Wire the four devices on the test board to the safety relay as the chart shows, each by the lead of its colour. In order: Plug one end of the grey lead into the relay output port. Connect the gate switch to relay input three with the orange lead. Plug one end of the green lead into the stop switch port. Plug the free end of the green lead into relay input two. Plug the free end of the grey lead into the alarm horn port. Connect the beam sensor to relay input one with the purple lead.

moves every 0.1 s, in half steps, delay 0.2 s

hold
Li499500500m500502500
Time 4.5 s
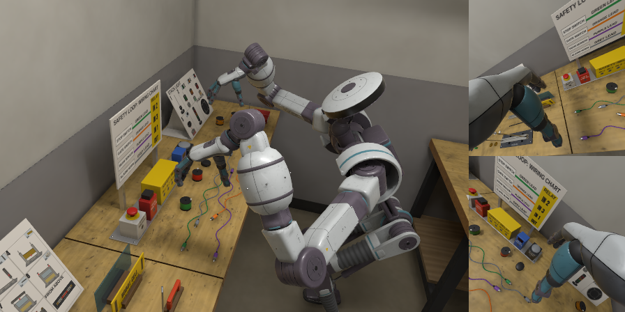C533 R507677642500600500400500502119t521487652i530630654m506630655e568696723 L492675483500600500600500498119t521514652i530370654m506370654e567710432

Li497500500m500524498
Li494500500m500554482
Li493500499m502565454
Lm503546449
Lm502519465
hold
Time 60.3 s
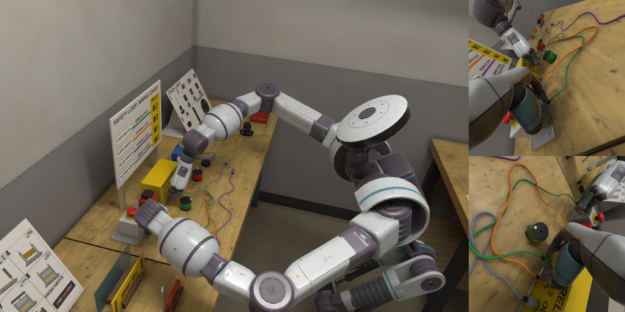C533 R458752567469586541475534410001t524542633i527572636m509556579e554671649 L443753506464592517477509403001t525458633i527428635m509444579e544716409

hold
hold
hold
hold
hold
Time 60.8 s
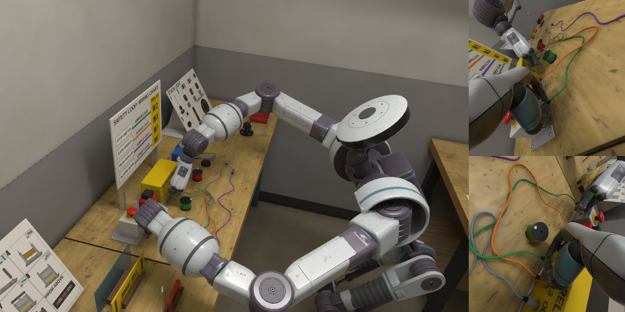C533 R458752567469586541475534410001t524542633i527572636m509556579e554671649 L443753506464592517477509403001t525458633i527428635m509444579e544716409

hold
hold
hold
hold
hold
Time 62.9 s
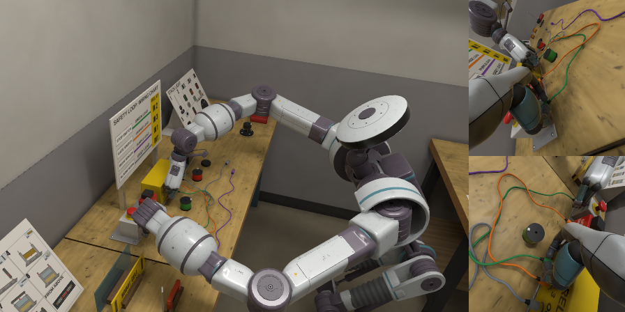C533 R457754567489591539472535411001t524542634i527571635m509556579e549673644 L441753507462591517476508403001t525458633i527428635m509444579e542715410

R496500502 Lt500493498i501507497
R496500502502498504500 Lt500492497
R497500500503496511500 Lt500491496i502508496
R499500501505494518500 Lt500490495i502509495
R500498500506492522500
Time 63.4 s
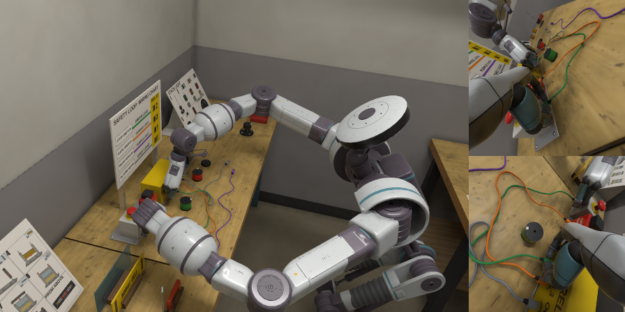C533 R456753567485590540471535411001t524542634i527571635m509556579e550672644 L440752507461591518475509403001t526458633i527428635m509444579e542715410

R500500500508492521500t500506497e515498519
R500500500508492521500t500505497
R500500500505492521500 Lt500491496
R500498500505492521500t501506497
R500500500506494517500t500505498
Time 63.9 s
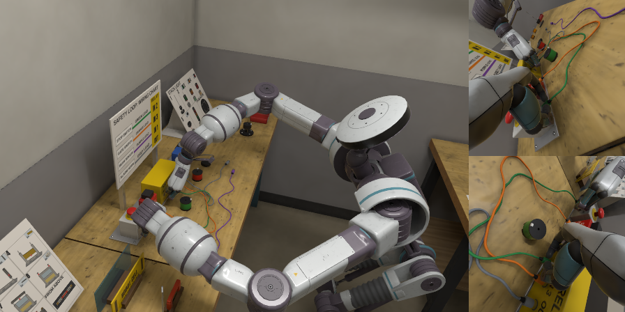C533 R455753568465583543470534411001t524542634i527571635m509556579e553671649 L440752507461591518476509403001t526458633i527428635m509444579e542715410

R499500499505496510500
Rt500506497
Rt501506497
R499502501
hold
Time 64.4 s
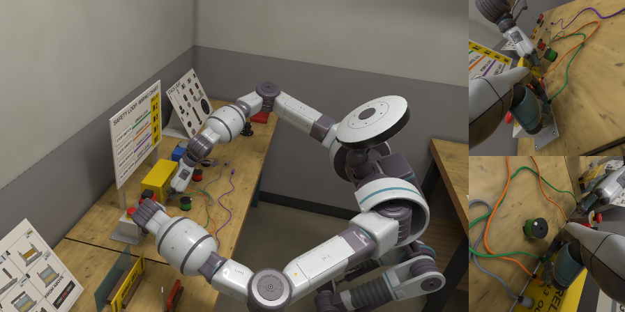C533 R455752567456578545470534411001t524542634i527571635m509556579e554670650 L440752507461591518476509403001t526458633i527428635m509444579e542715410

Ri500496498 Lt500487494i502512494
Lt501481490i503517489m500500501
Lt501479489i503519488
Lt501478488i503520488m500499500
L500500503m500500499
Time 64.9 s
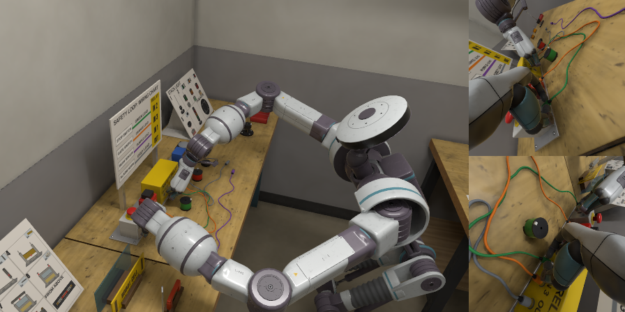C533 R455752567456578544471534411001t524542634i527571635m509556579e554670650 L440752507461591518476509403001t526457633i530429635m509444579e542715410

L497500506t502478488
L493500504
L492498503
L489498503
L489500503
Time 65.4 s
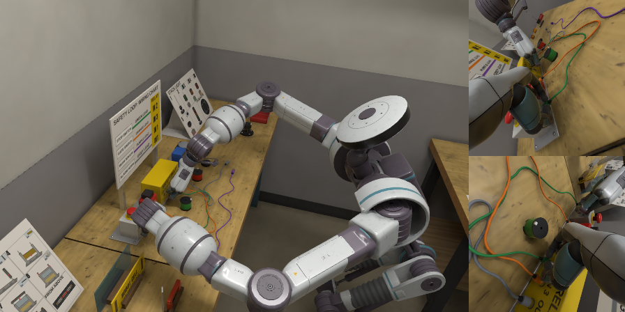C533 R455752568456578544470534411001t524542634i527571635m509556579e554670650 L440752507462591518476509403001t526458634i528428635m509444579e542715411

L487500502
L486500503
L486500503
L486500503
L486502503
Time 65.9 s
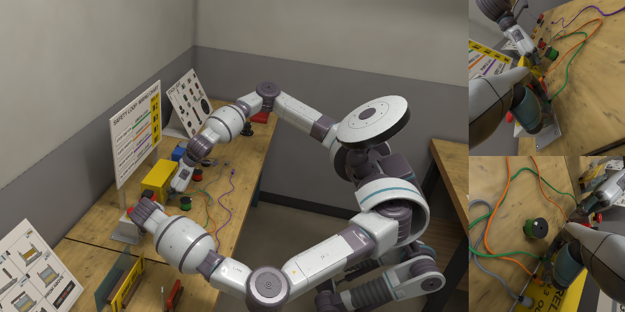C533 R455752567456578544470534411001t524542634i527571635m509556579e554670650 L439752508462591518475509403001t527458634i528429635m509444579e541715413

L486502503
hold
hold
L497502500
L507500498
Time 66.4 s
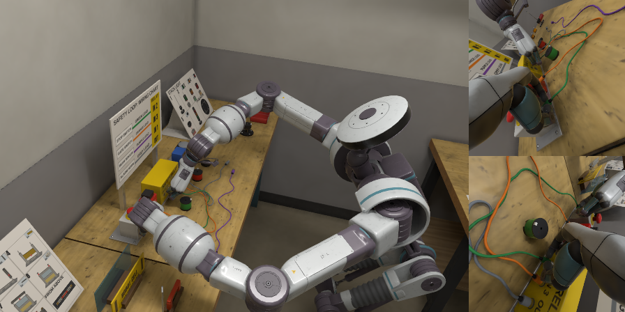C533 R455752567456578544470534411001t524542634i527571635m509556579e554670650 L438752508462591518475508404001t528458634i528429635m509444578e541715413

L508500497
hold
hold
hold
hold
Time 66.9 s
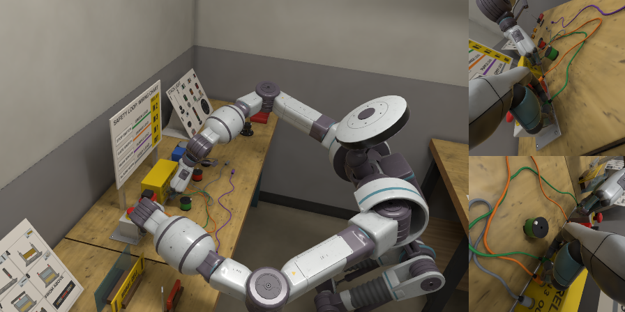C533 R455752568457578544470534411001t524542634i527571635m509556579e554670650 L439752507461590518476509403001t526457634i527428636m509444578e541716412

hold
hold
hold
hold
hold
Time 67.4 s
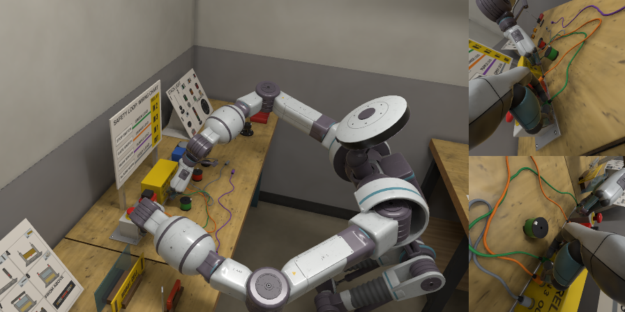C533 R455752568457578544471534411001t524542634i527571635m509556579e554670650 L439753507462591518476509403000t526457634i527428636m509444578e542716412

hold
hold
hold
hold
hold
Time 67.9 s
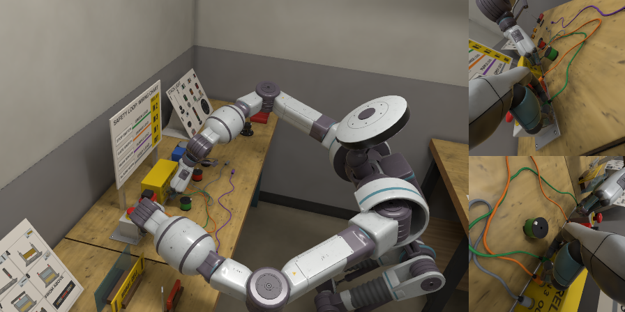C533 R455752568457578544471534411001t524542633i527571635m509556579e554670650 L439753507462591518476509403000t526457634i527429636m509444578e542716412

hold
hold
hold
hold
hold
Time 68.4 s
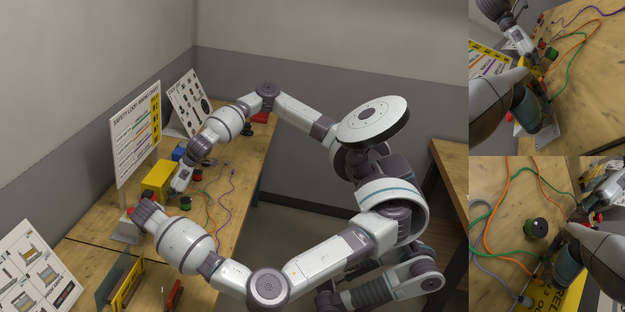C533 R455752568457578544471534411001t524543633i527571635m509556579e554670650 L439753507462591518476509403000t526457634i527429636m509444578e542716412

Lt503478488
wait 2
R510494498
R522490494
R538484492 Lt503480489i503518489
R552480491497502500500 Lt503479488
R562478501496514502500t500506497e529490530 Lt503478487i503519487
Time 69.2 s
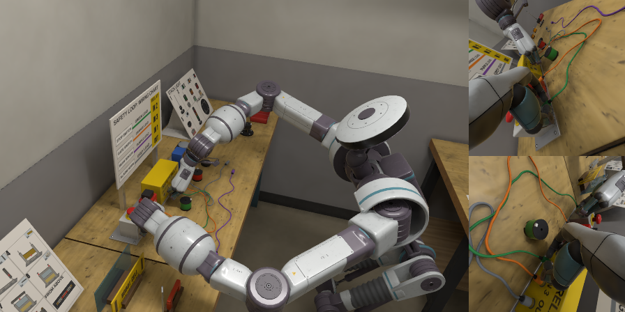C533 R458751567456578544471534411001t524543633i527572635m509556579e556668651 L439753507462591518476509403000t526457634i527429636m509444578e542716412

R568480512492526503500e535492536
R563484524489534503500i501495498e537498537
R553488528487536505500t500507496i501494497e535504536
R545498531487536505500t501508496i502493497e532510533
R539498531489534503500t501509496i502491496e531512532
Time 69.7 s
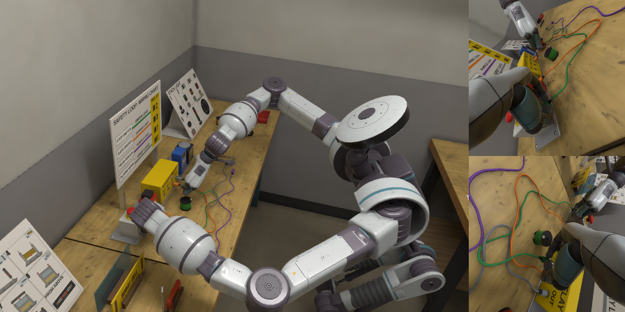C533 R475746570463581547452527416001t524543633i527572636m509556579e565667661 L439753507462591518476509403000t526457634i528429636m509444578e542716412

R536500531489536503500t501510495i502490495e526508525
R535502530490536505500e523508522
R533500529490536505500t501509496i501491495e522510521
R532500530489536506500i501490495e525512523
R532502530489534506500e523512519
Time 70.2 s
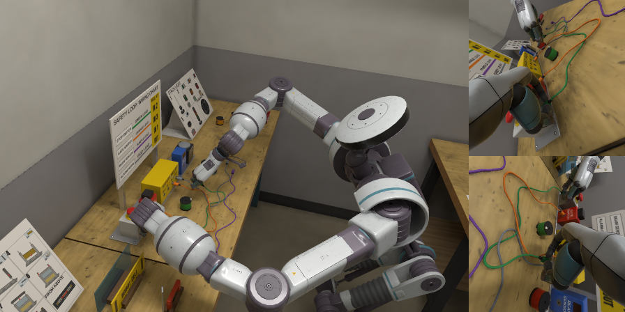C533 R485746579476585547426516435000t524543633i528572636m509556579e573670669 L439753507462591518475509403000t526457634i528429636m509444578e542716412

R534502531490534505500e523512519 Le500492497
R533500529489536503500
R533498529489536503500i502491495
R535500530490536505500t502510495i502490494
R534500531490536505500 Lt504478487i503519488
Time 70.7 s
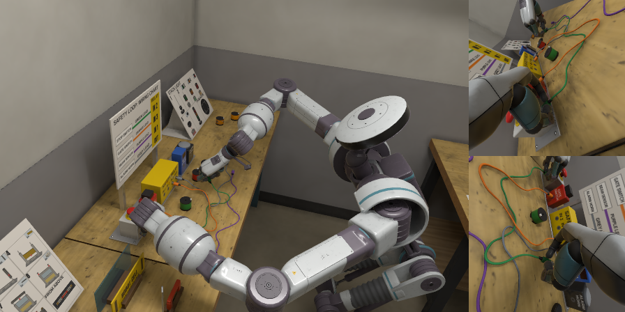C533 R495747587487589543408505462001t523543633i527572636m509556579e579673674 L439752507462591518475509403000t526457634i528429636m509444578e542715412

R534500531490534505500
R534502531490532505500e526514519
R531508529492528503500e522516515 L503500500
R528516526492526503500e517518511
R523524519493524502500
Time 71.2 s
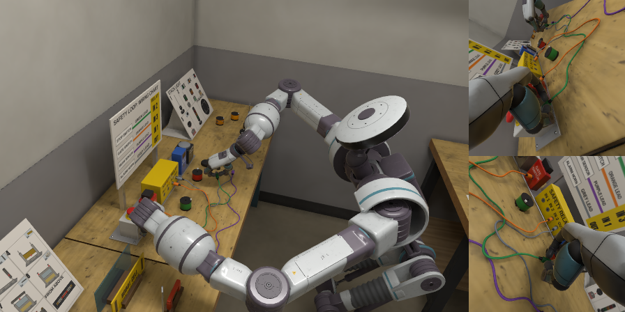C533 R504747595496593536400499492001t523543633i527572636m509556579e586676679 L439752507462591518475509403000t527457634i529429636m509444578e541715412

R519530515494522503500t501507497i501493496
R512534511496518502500t501504498i501495497
R507536507496514502500
R502532504499510501500
R501528501
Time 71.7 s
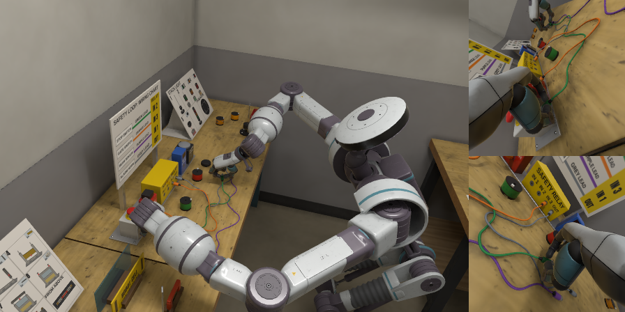C533 R509755600501595530401497513001t523543633i527572636m509556579e588681681 L439752507461591518476509403000t527457634i529429636m509444578e541716411

R500520500
R500514500500500500500t501504498i501497498 Lt504478487
R500508500t500501500i500499500
Rt500499500i500501500
hold
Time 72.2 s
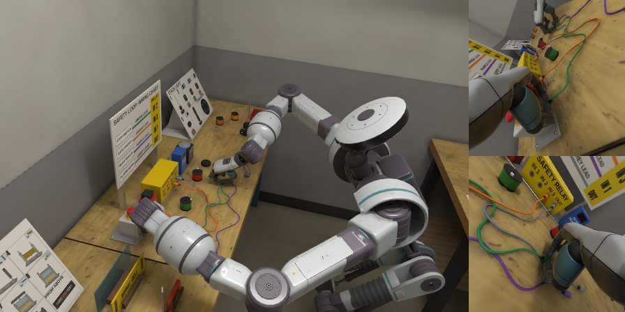C533 R509761600501595530401496516001t523542633i527572636m509556579e586682680 L439752507461591518476509403000t527457634i529429636m509444578e541716411

Rt500498500i500501500
Rt500498500i499501500
Rt500496500i499503500
Rt501494500i499507499m500499504
Rt501492500i499509499m500498508
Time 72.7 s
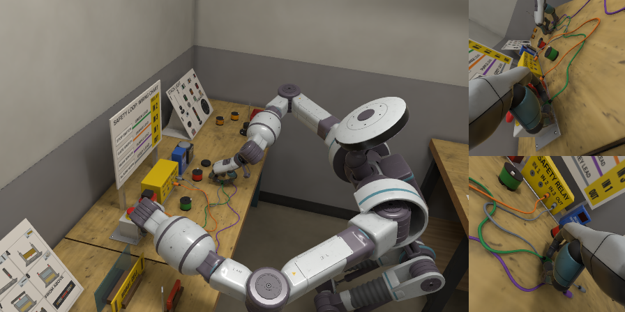C533 R509761600501595530401496516004t523540633i527574636m509556579e586682680 L439752507461591518476509403000t527457634i529429636m509444578e541716411

Rt501495500m500498509
Rm500500507 Lt505478487
Rm500500506
hold
hold
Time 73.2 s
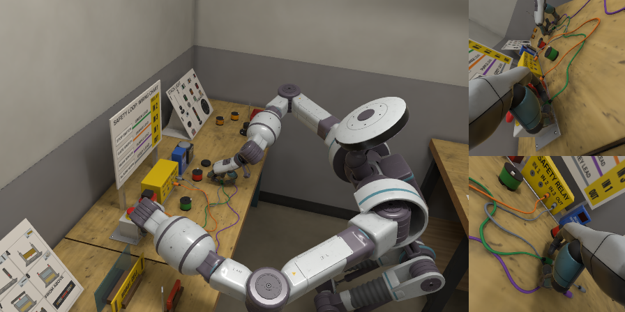C533 R509761600501595530401496516015t524533633i526583635m509554589e586682680 L439752507461591518476509403000t527457634i529429636m509444578e541716411

hold
hold
hold
R500486500m500500501
R500472500503500500500e500494497
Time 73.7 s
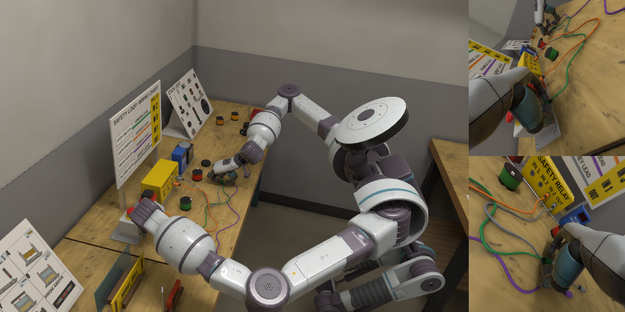C533 R509761600501595530401496516015t524533633i526583635m509554592e586682680 L439752507462591518475509403000t528457634i529429636m509444578e541716412

R501468496510500498500e484488491 Le503492500
R501472493517500497500e467480480
R500478492517500497500e465482476
R498478493514502497500e470482477
R498482496510502498500e478488485
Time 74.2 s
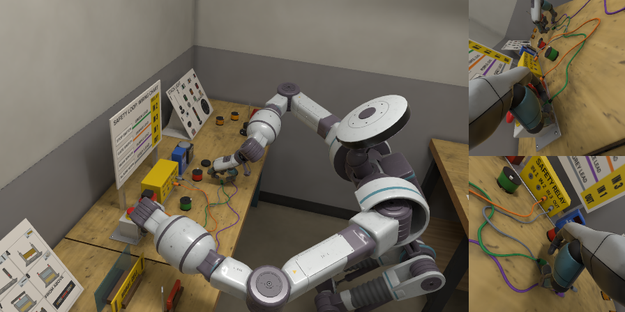C533 R509755599502593537401496515015t524533633i526583635m509554593e582679677 L439752508462591518475509403000t529457634i529429636m509444578e541715412

R500486497508500500500e486492489
hold
hold
R501500499
hold
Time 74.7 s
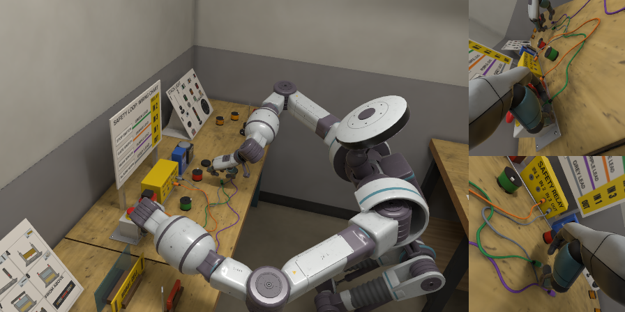C533 R509751599503590544401496516015t524533633i526583635m509554593e579677674 L439752508462591518475509403000t529457634i529429636m509444578e541715412

hold
hold
R497510527500484500500t500503500i500497500
R493522551500468500500t500502500i500498500m500500499
R497528547499464499500t500501500i500499500m500501500
R499528527499466499500i500499500
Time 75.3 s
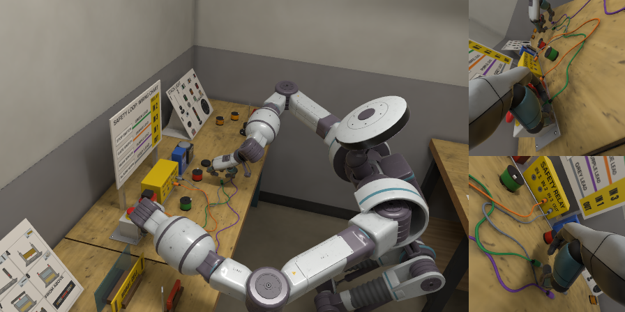C533 R508754604499590544400496504013t524534633i526581635m509554593e586678680 L439752507461590518475509403000t528457634i529429636m509444578e541715412

R502522510500476500500t501503499i501496499m500500498
R503518503499488501500t500501500i500499500m500499500
R501518501t500501500i500499500m500500501
R501520499i500502501 Lt504478487
R501514499
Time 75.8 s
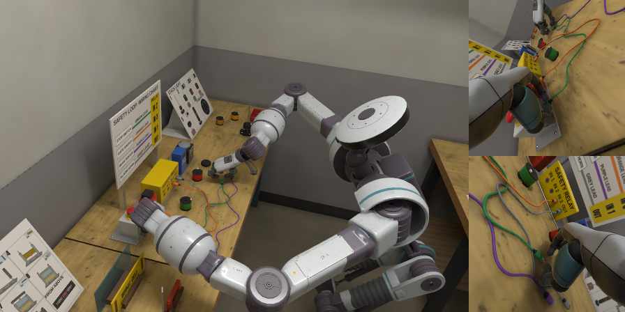C533 R508760607491590543401497486010t524536633i526579635m509554593e595682685 L439752508461591518475509403000t529457634i529429636m509444578e541715412

R500506500
R500502494
R502500486
R502500483
R502500483e484504491
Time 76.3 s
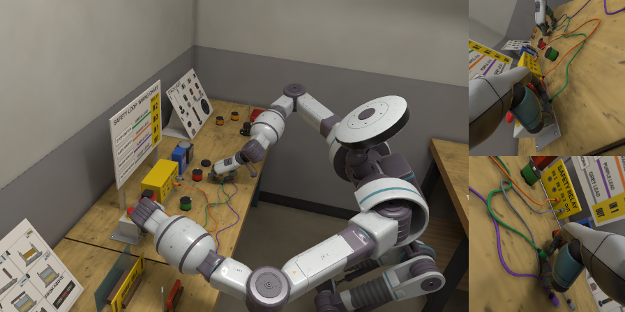C533 R508762606491590543401497486011t524536633i526581635m509555593e593682684 L439752508461591518475509403000t529457634i529429636m509444578e541715412

R502500483e484504491
R502500483e486500492 Le501504499
R502500483e483498489
R502502483e484504491
R501502490e490502493
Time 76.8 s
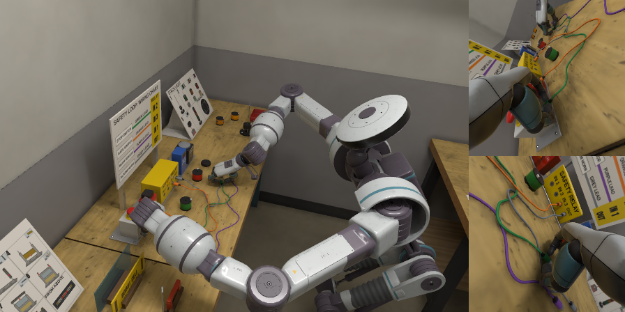C533 R508762602491590543401497486011t523536633i526581635m509555593e590682682 L439753508462591518475509403000t529457634i529429636m509444578e541715412

R501506499
Rt501500501
Rt501501501i500498500
Rt501504501i500495500
hold
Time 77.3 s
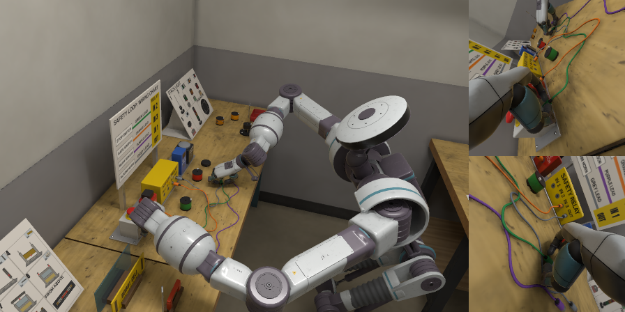C533 R508762600491590543401497487010t523537633i526581635m509555593e588682681 L439752508462591518475509403000t529457634i529429636m509444578e541715412

Rt501500500i500495500
R499506501t501498500i501495500
Ri501495500
Ri500495500
Ri500496501
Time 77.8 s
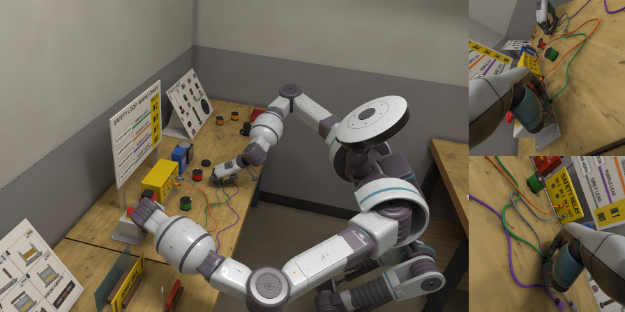C533 R508762600491590543401497487007t523537633i527573635m509555593e588682681 L439752508462591518475509403000t529457634i529429636m509444578e541715412

Ri500496501
Ri500496501
Ri501495500
Ri501495500
Rt501503499i500499499m500500499
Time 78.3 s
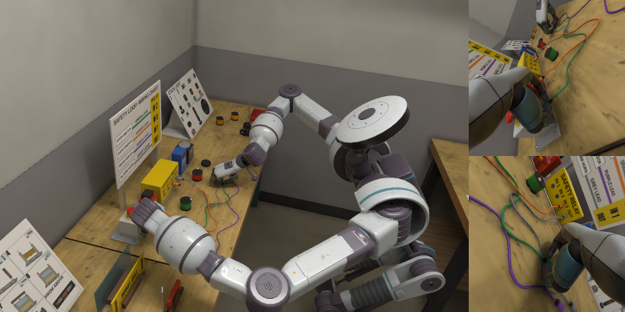C533 R508762600491590543401496487005t523536633i527568635m509555593e588682681 L439752508462591518475509403000t529457634i529429636m509444578e541715412

Rt501507498i500496498m500500497
Rt501511497i501492496m500499496
Rt502511497i502491496m500500496
Rt502511496i502490495m500500496
Rt502511496m500500496
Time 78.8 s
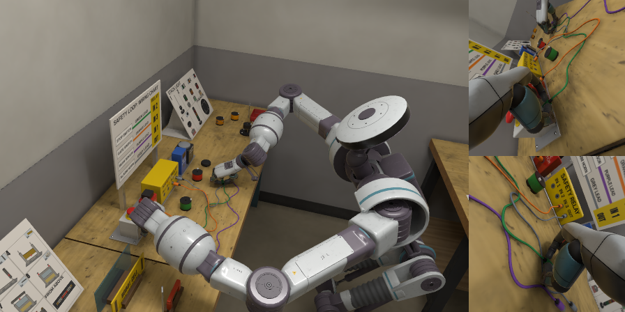C533 R508762600491590543401496487002t523538633i527568635m509554589e588682681 L439752508462591518475509403000t529457634i529429636m509444578e541715412

R501506501m500500496
R501504501m500500496
R501502501
Rm500500496
hold
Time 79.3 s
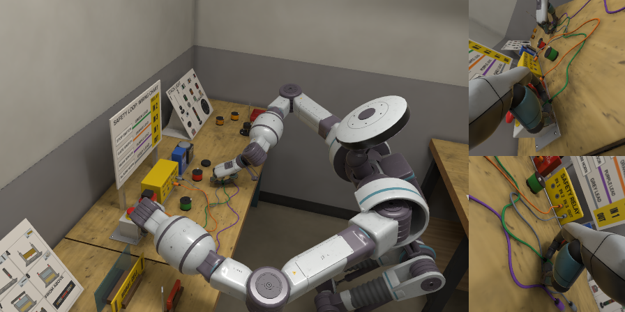C533 R508762600491590543401496487002t523538633i528568635m509554583e588682681 L439752508462591518475509403000t529457634i529429636m509444578e541715412

Lt505478487i502519487
Rt502511496m500501498
R500502503 Lt504483491i502515491
R499500504 L497500497t500494497i501505497
R497498509 L499500499t498500500i499500500
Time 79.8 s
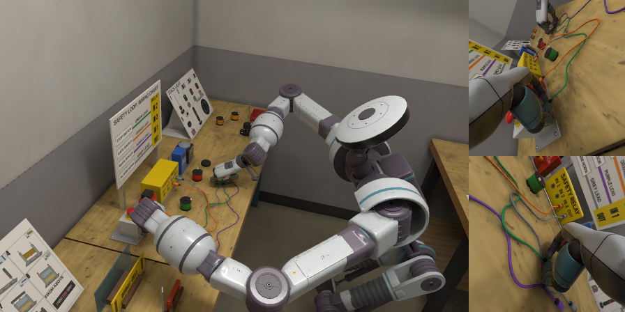C533 R508762600491590543401496486003t523539633i528568635m509555579e589682681 L439752508461591518475509403000t531457634i531429636m509444578e541715412

R496496513 L499500501t498501500i496499500
R495496514t501508497i501492496 L497498500t499502500i499499500
R492498517t501506498i501494498 L501488499i499499500
R492500520 L511474494t499501500i499498500
R494502519i501494497 L525452491t499504500i499495500m500501504
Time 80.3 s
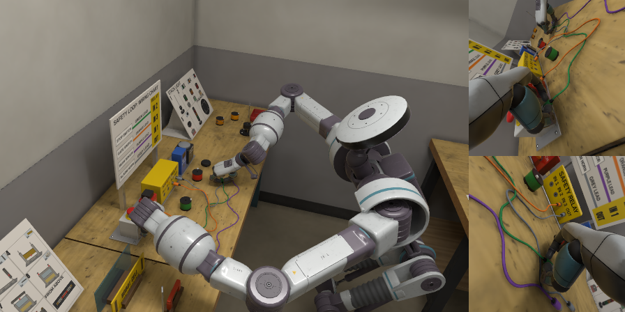C533 R507761603491590543401497486003t523539634i527568636m509556579e591682683 L439751507462591518475509403003t529459634i529427636m509444578e541715412

R493502516 L538438486t497501499i499498499m500501508
R496502510 L549432480t496503499i498496499m500502509e523468455
R500504506t501505499i501496498 L557438477t497505499i498494499m500500508
Rt500502499i500498499 L559446478t498507500i498493500m500500506
Rt500499500i500501500 L559458481t499504500
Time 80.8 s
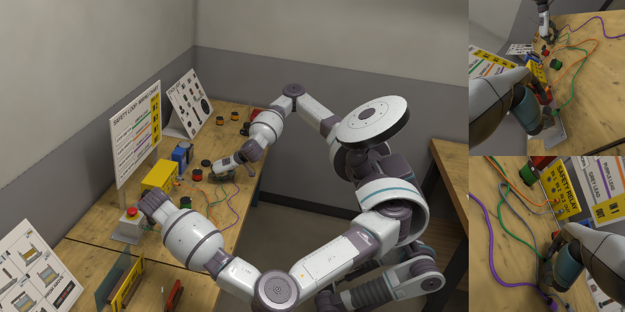C533 R506762607491590543401496486003t523538634i527568636m509556579e593682684 L450736503461590518476508403009t525463633i527421635m509446588e547708402

L555470486m500500502
Rt500499500i500501500 L546476489e524488468
R499502501t500499500i500502501 L538482492e519484474
R499500501t500496500i499504501 L532486492e516490480
R500486500t501493500i499510500m500499504 L522490494
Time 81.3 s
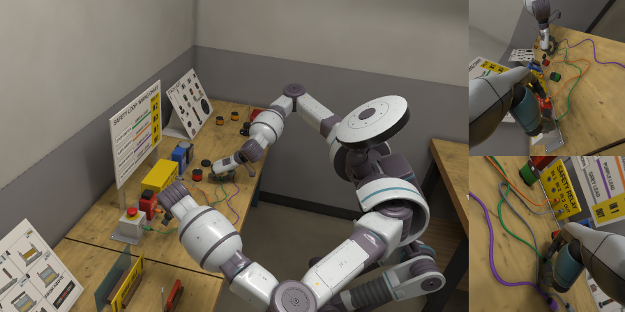C533 R506762607491590543401496486005t523537634i527569636m509556579e594683684 L464727499461590518476508403015t524467633i526417635m509446592e554705392

R500472500500498500500t501492501i498516499m500500507 L515492495
R501462501500496500500t501495500i499511499m500500507
R504458504501494499500t500499499m500500508 L503498500
R504468504t500502499m500500506e514496505
R502480504500498500500t500503500m500500505
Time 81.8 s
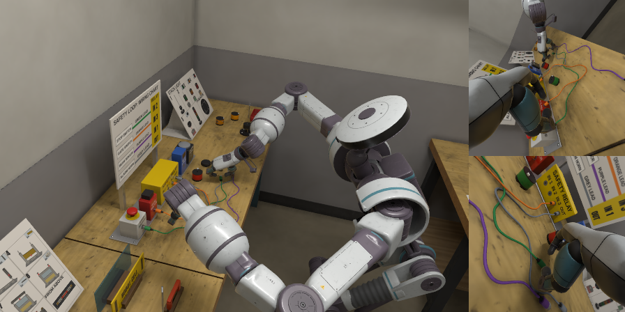C533 R506754607490590543401497484021t524528634i526584635m509555587e597680685 L468725498461590518476509403015t524467633i526417635m509446592e556704390

R499490501t501503500i500499500
Rt500503500
Rt500502500
Rm500500501
R501504501
